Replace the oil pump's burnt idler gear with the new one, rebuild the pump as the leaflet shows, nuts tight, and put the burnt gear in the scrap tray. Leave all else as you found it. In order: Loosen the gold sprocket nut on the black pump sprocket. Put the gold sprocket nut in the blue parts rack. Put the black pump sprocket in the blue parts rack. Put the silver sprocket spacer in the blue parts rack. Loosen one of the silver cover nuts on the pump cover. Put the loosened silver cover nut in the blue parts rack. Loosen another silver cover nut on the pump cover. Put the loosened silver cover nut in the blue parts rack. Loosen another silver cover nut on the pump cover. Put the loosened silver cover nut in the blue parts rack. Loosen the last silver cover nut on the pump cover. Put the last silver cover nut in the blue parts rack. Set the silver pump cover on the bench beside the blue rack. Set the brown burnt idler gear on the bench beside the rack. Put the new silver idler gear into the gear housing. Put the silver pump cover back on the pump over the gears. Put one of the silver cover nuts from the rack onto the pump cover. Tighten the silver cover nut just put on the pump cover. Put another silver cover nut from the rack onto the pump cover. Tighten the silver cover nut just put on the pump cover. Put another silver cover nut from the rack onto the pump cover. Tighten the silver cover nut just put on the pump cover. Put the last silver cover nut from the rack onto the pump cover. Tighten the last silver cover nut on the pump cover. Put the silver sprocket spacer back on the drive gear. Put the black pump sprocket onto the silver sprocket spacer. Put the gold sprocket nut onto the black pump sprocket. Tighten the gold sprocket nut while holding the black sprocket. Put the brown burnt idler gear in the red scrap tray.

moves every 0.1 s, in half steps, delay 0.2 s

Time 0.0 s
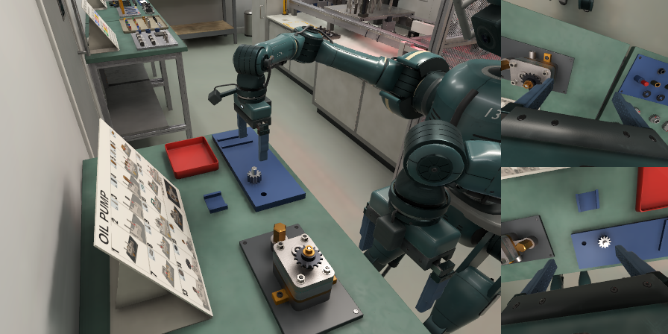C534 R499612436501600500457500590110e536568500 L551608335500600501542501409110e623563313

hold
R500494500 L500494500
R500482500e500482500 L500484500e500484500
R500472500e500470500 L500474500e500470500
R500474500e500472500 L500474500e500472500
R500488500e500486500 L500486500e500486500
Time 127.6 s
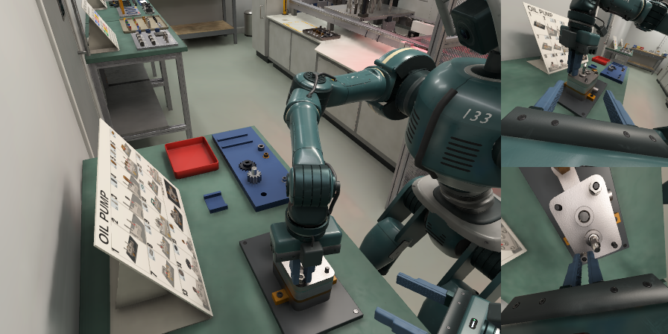C534 R521633353500600500596500529012e530574428 L553622337425514564565500576075e663586293

R499500503501384502500
R499500503500384500500
R499500503500384500500
R499500503498384501500
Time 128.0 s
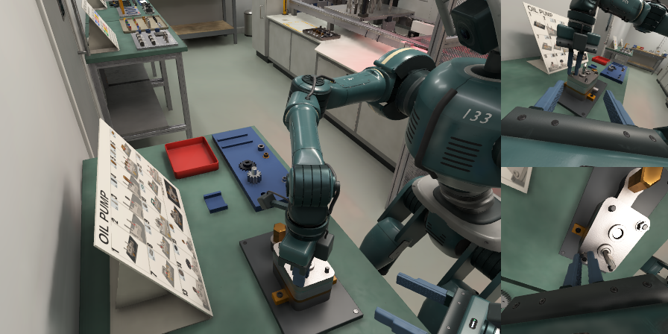C534 R521633353500600500538500593012e529576428 L553622337425514564565500576075e663586293

R499500503498384501500
R499500503501386502500
R499500503501398502500
R499500503501416502510
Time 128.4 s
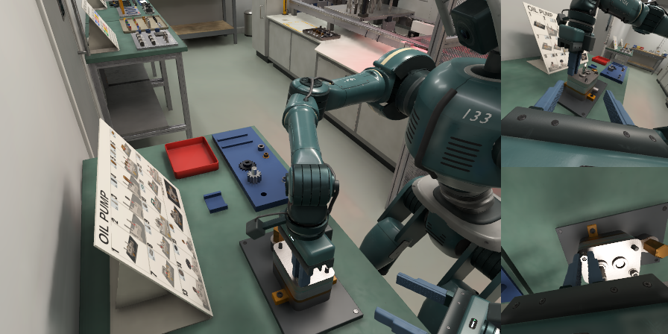C534 R521633353500600499451501587012e529577428 L553622337425514564565500576075e663586293

R499500503500452500507
R499500503500484500500
hold
hold
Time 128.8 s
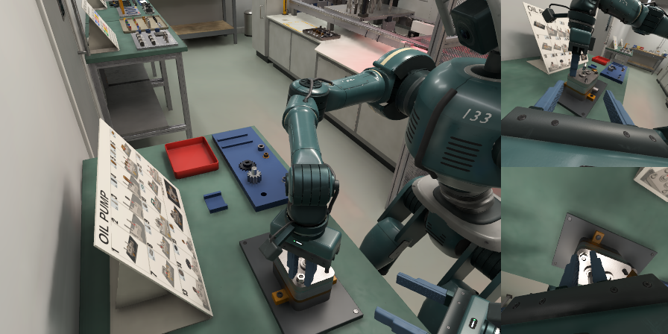C534 R521633354500600500415501553022e529578428 L553622337425514564565500576075e663586292

hold
hold
hold
hold
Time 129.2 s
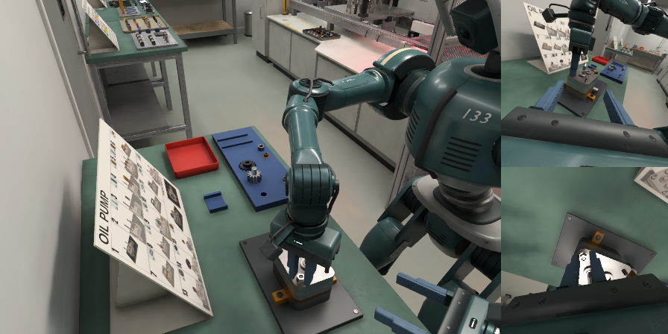C534 R521633354500600500415500553019e529578428 L553622337425514564565500576075e663586293

R500500500500548500500
R500500500500596500500
R500500500502610499500
R500500500501612497500
R500500500500612500500
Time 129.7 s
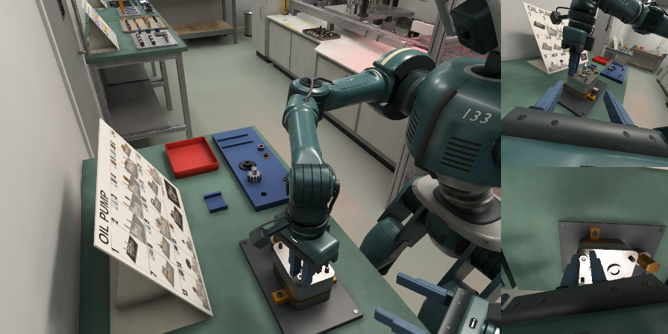C534 R520633354500600500448500585019e529578428 L553622337425514564565500576075e663586293

R500500500500612500500e501490497
R500500500500614500500
R500500500500614500500
R500500500500612500500
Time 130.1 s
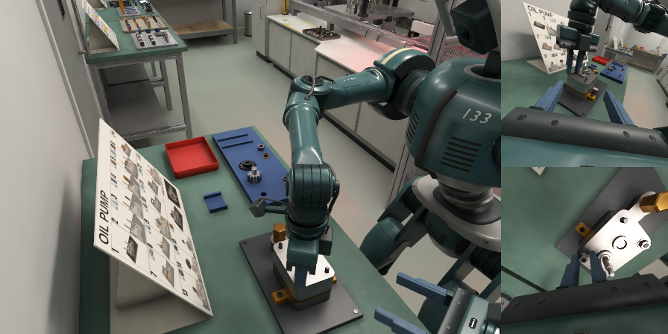C534 R520633354500600500531500595019e529576428 L553622337425514564565500576075e663586293

R500500500499612498500
R502500499499612498500
R500500500500612500500
R499500498502612499500e506484499
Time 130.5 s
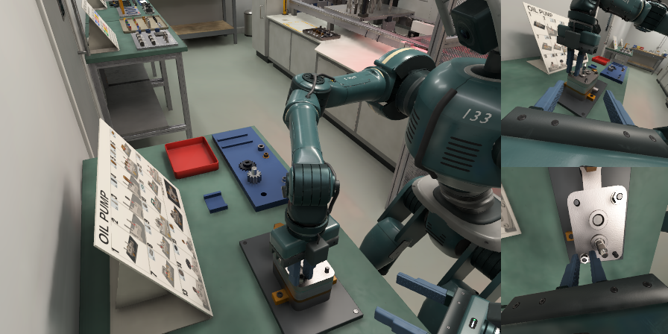C534 R521633354500600500592500538019e529575428 L553622337425514564565500576075e663586293

R500500500502612499500
R500498500500612500500
R502500499500612500500
R500500500500612500500
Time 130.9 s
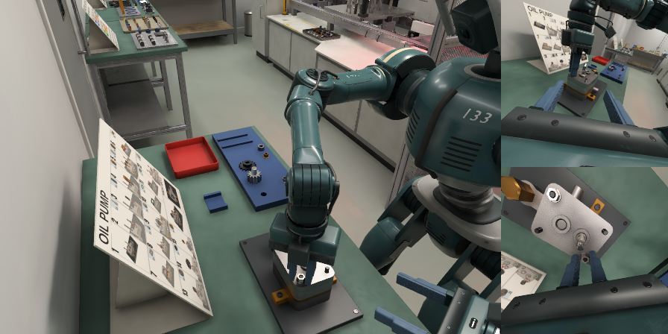C534 R520633354500600500589500454019e530573427 L553622337425514564565500576075e663586292

R500500500500612500500
R500500500499612498500
R502500499499612498500
R500498500502610499500
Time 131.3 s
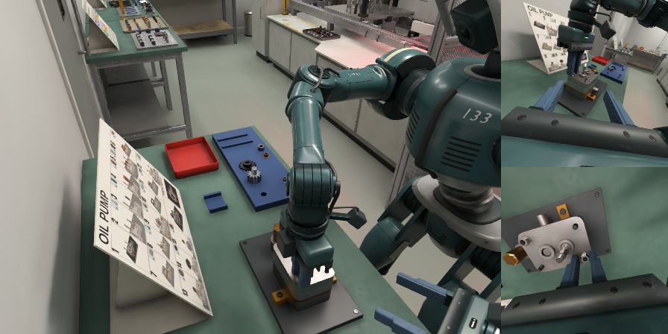C534 R520633354500600500522500403019e531571427 L553622337425514564565500576075e663586292

R500500500502612499500
R500500500500612500500
R500500500500604500500
R500500500500568500500
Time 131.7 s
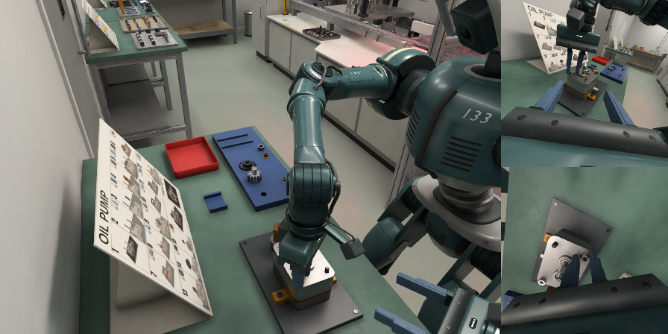C534 R520633354500600500441500420019e531569427 L553622337425514564565500576075e663586292

R500500500500532500487
hold
R500500500499502498500
hold
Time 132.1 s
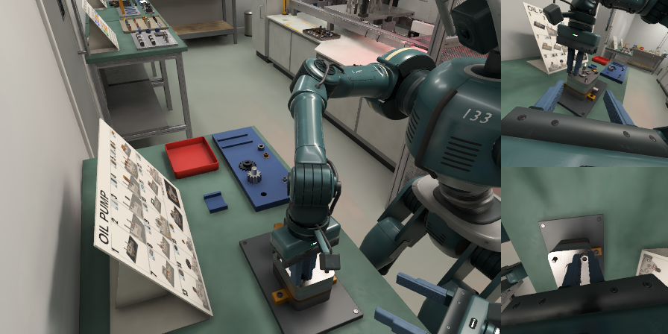C534 R520633354500600500412500453013e532567427 L553622337425514564565500576075e663586292

R500500500500492500500
R500500500500450500500
R500500500500406500500
R500500500500388500500
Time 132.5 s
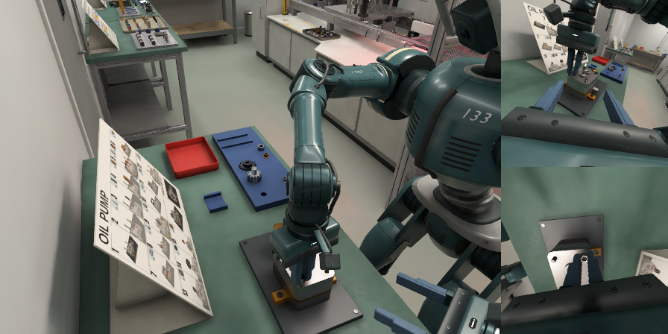C534 R520633354500600500416500446012e532567427 L553622337425514564565500576075e663586292

R500500500501384502500
R500500500499384503500
R501500502498384501500
R501500502500384500500
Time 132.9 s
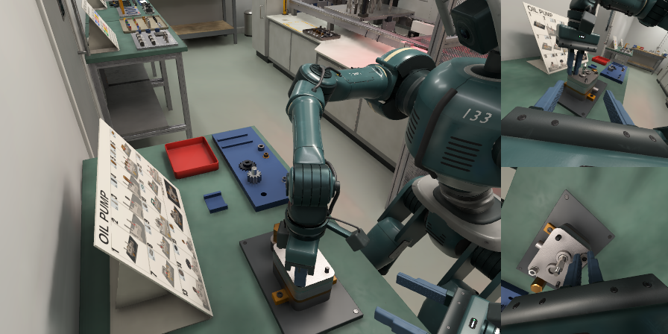C534 R520633354500600500486500401012e531570427 L553622337425514564565500576075e663586292

R501500502500384500500
R501500502501386502500
R501500502501384502500
R501500502500384500500
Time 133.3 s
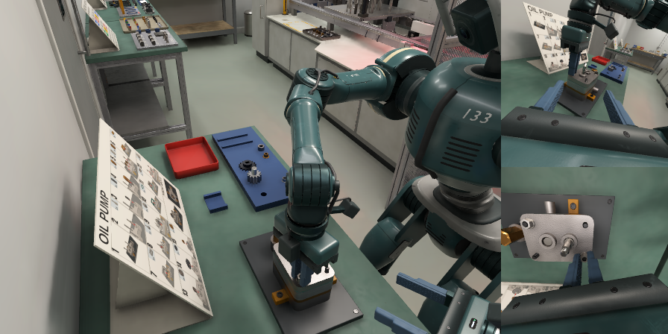C534 R520633353500600500576500435012e530573427 L553622337425514564565500576075e663586292

R499500503500384500500
R499500503500386500500
R499500503500384500500
R499500503499382503500
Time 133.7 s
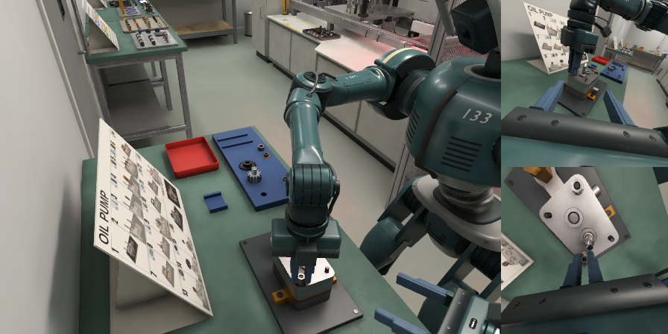C534 R521632353500600500598500517012e530575427 L553622337425514564565500576075e663586293

R499500503499384503500
R499500503500386500500
R499500503500384500500
R499500503501384502500
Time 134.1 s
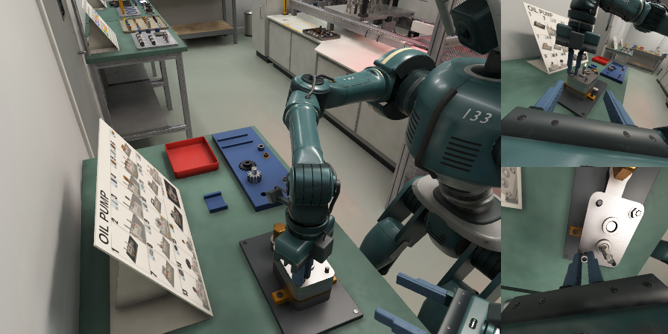C534 R521632353500600499557500582012e529576428 L553622337425514564565500576075e663586292

R499500503501384502500
R499500503501384502500
R499500503500386500500
R499500503500398500500
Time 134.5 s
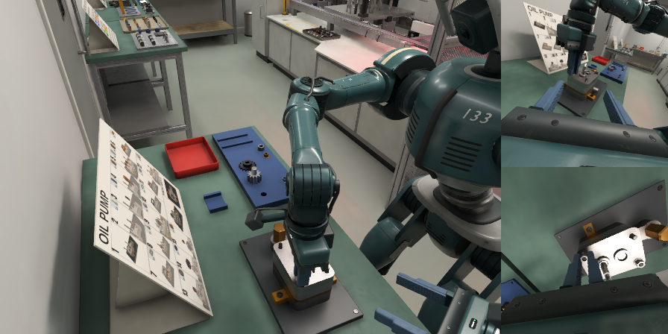C534 R521632353500600500472500596012e529577428 L553622337425514564565500576075e663586292

R499500503500416500510
R499500503500450500507
hold
hold
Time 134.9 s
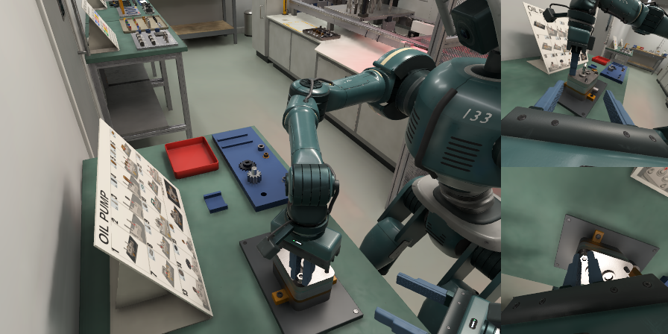C534 R521632354501600500416500555017e529578428 L553622337425514564565500576075e663586292

hold
hold
R500500500500548500500
R500500500500596500500
R500500500500612500500
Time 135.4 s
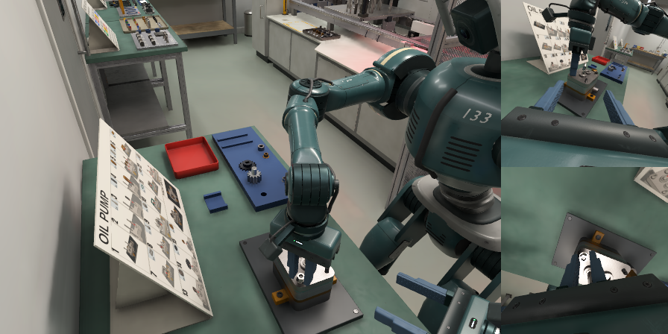C534 R521632354500600500424500565019e529578428 L553622337425514564565500576075e663586292

R500500500500612500500
R500500500500612500500
R499500498499612498500e502488499
R499500498499612498500
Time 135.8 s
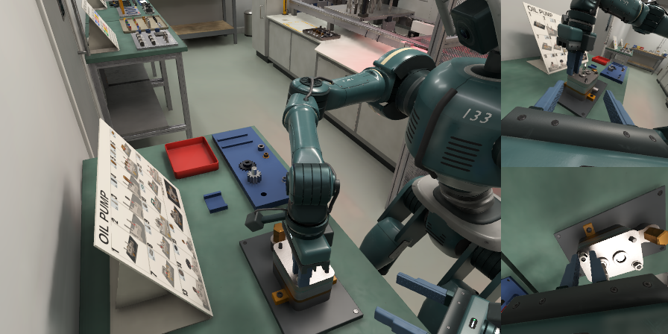C534 R521632354500600500489500599019e529577428 L553622337425514564565500576075e663586292

R500498500502612499500
R502500499502612499500
R502500499500612500500
R500500500500612500500
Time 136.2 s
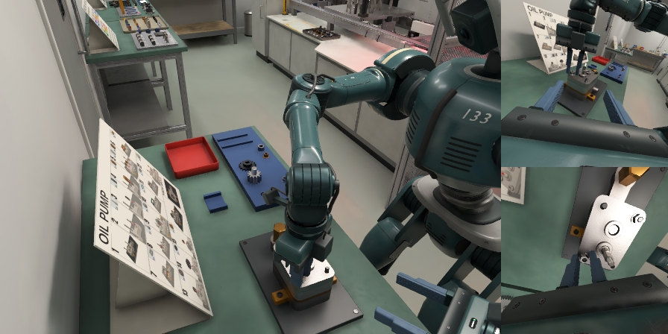C534 R520632354500600500568500573019e530575428 L553622337425514564565500576075e663586293

R498500501499612498500
R500500500499612498500
R500500500500612500500
R500500500502614499500
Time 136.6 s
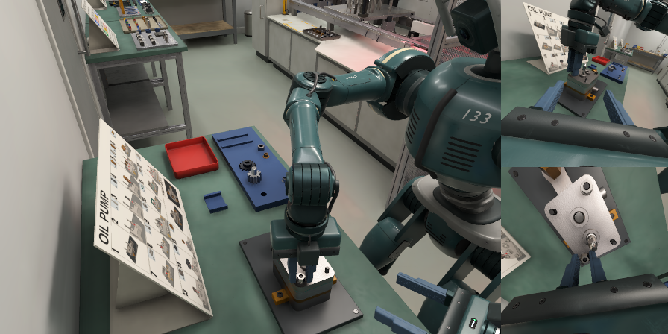C534 R520632354500600500600500496019e530574428 L553622337425514564565500576075e663586293

R502500499502612499500
R502500499500612500500e504486498
R500500500500612500500
R500498500500612500500
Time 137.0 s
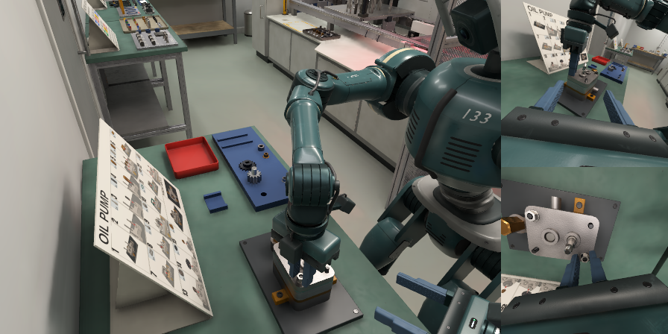C534 R521632354500600500561500421019e530573427 L553622337425514564565500576075e663586293

R500500500500612500500
R500500500499612498500
R500500500499612498500
R500500500501612497500
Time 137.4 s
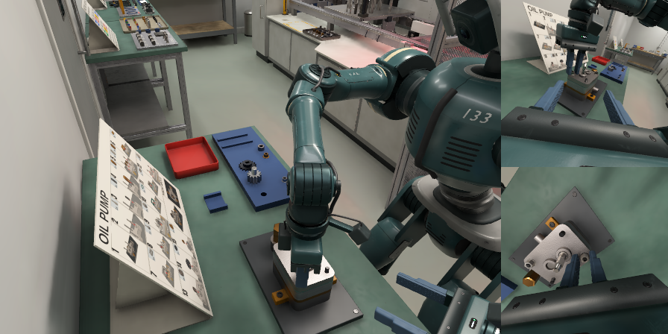C534 R521632354500600500480500402019e531570427 L553622337425514564565500576075e663586292

R502500499502604499500e509486495
R500500500500570500500
R500498500500532500487
hold
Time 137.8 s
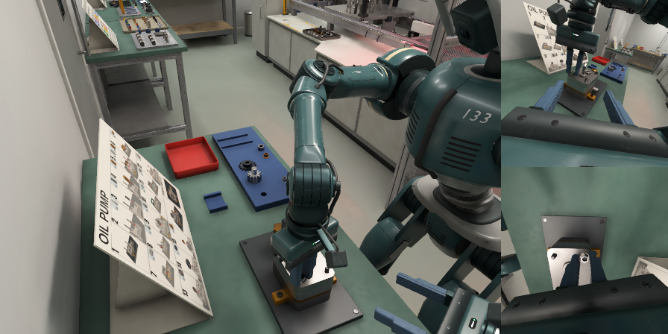C534 R521632354500600500414500449019e532567427 L553622337425514564565500576075e663586292

hold
hold
R500500500500492500500
R500500500500450500500
